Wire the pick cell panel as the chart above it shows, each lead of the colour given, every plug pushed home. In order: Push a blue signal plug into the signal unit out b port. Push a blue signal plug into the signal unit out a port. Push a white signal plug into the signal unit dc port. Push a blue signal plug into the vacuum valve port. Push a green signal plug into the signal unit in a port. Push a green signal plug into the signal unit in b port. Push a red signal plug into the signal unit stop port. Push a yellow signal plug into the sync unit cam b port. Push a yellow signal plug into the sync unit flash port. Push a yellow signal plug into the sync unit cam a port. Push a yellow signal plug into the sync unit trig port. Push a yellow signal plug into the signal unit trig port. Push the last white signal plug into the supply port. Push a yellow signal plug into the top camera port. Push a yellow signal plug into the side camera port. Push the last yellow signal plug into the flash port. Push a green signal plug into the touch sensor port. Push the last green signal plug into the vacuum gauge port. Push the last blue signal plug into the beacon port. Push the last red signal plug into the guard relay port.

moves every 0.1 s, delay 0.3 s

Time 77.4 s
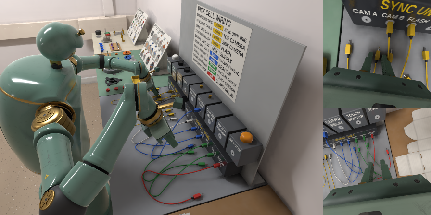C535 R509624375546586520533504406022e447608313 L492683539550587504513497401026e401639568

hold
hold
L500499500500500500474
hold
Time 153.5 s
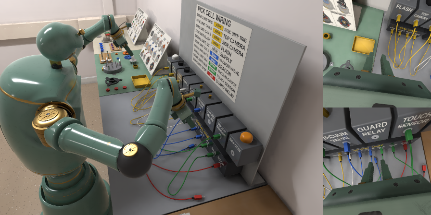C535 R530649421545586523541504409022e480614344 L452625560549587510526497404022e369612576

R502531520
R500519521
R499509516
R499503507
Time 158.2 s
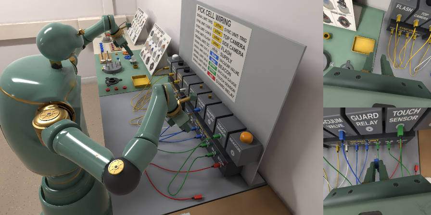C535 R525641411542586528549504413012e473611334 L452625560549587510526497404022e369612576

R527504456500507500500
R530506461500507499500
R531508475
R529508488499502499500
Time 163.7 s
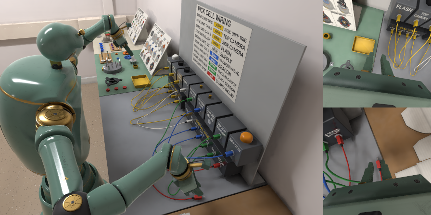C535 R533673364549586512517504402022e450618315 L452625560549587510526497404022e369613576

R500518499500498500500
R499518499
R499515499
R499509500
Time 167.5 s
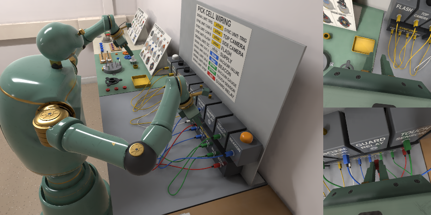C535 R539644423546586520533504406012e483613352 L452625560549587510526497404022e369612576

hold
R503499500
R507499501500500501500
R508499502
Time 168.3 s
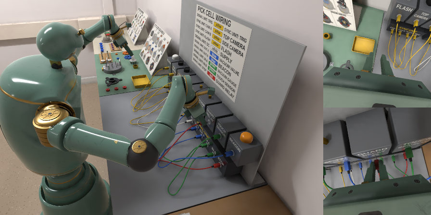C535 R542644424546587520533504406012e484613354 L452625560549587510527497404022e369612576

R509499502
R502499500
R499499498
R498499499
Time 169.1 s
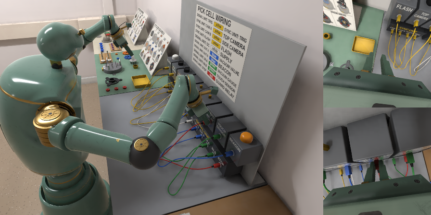C535 R545644425546587520533504406012e485614356 L452625560549587510527497404022e369612576

R498499499500500500510
hold
hold
R499497500
R497492499
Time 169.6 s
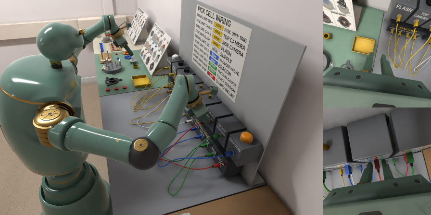C535 R545644425546586520533504406022e485614356 L452625560549587510526497404022e369612576

R492484498500500500538
R486476495
R476475492
R465479489
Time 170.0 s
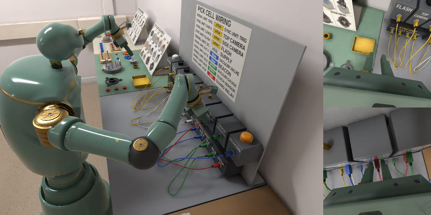C535 R544642425546587520533504406022e485613355 L452625560549587510526497404022e369612576

R458483486
R455486485
R454487485
R454487486
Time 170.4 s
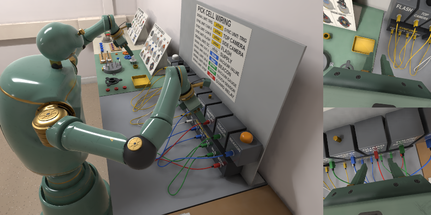C535 R535633422546586520533504406060e483607350 L452625560549587510526497404022e369612576

R456488487
R460489488
R467491491
R476493494
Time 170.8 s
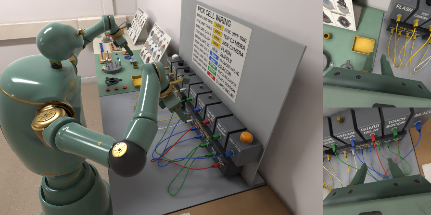C535 R516627415547586520533504406060e476602340 L452625560549587510526497404022e369612576

R486496496
R494498498
R498500499500500500500
hold
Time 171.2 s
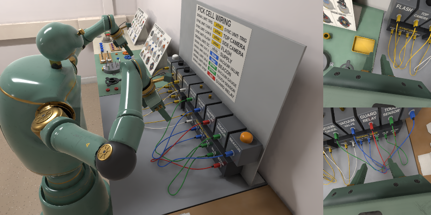C535 R502623412547586520533504406060e472597335 L452625560549587510526497404022e369612576

hold
R500499500
hold
hold
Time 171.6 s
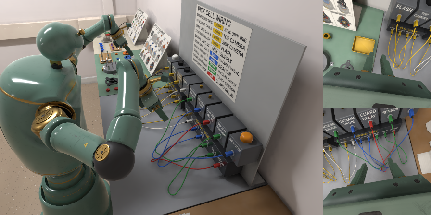C535 R500623411546586520533504406060e471597335 L452625560549587510526497404022e369612576

hold
hold
hold
hold
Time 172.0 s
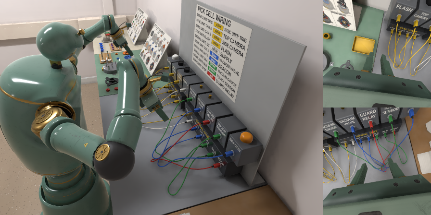C535 R501623411546586520533504406060e471597335 L452625560549587510526497404022e369612576

hold
hold
hold
hold
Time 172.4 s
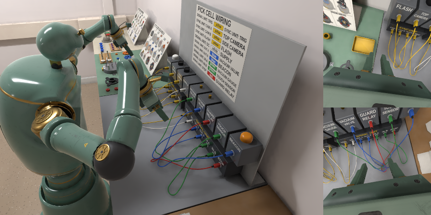C535 R501623411546586520533504406060e471597335 L452625560549587510526497404022e369612576

done
